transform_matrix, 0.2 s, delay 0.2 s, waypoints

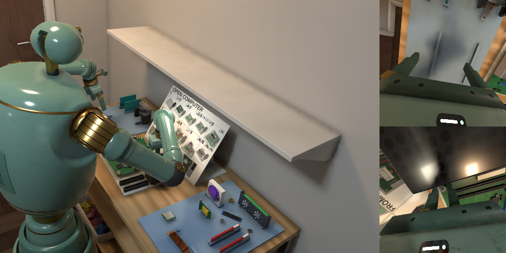R 464 -144 47, 0 0 -100, -92 38 0, 22. L 468 320 123, 25 -4 -97, -17 -98 0, 110. Base. Camera -404 -942 964, 68 51 -53, 66 -75 11
right matrix: -0.381 -0.925 0.004 0.464 -0.925 0.381 0.005 -0.144 -0.006 -0.002 -1.000 0.047; gripper: 0.022
left matrix: 0.952 -0.174 0.251 0.468 -0.168 -0.985 -0.045 0.320 0.254 0.000 -0.967 0.123; gripper: 0.110
base: 0.000 0.000 0.000

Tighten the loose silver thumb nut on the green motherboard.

right matrix: -0.106 -0.994 0.003 0.464 -0.994 0.106 0.005 -0.144 -0.006 -0.003 -1.000 0.043
left matrix: 0.952 -0.174 0.250 0.468 -0.168 -0.985 -0.045 0.319 0.254 0.001 -0.967 0.124
base: 0.000 0.000 0.001
